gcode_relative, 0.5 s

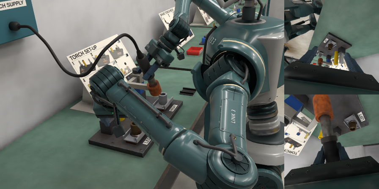R 378 44 1094, 58 33 -75, -75 57 -34, 36. L 304 338 1065, 18 -55 -82, 95 31 0, 89. Base. Camera -48 914 1460, 41 -81 -42, -91 -42 -7

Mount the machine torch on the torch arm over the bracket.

T1 G91 G1 X-0.3 Y-14.7 Z-24.2 A0.0 B0.0 C0.0 S0.0
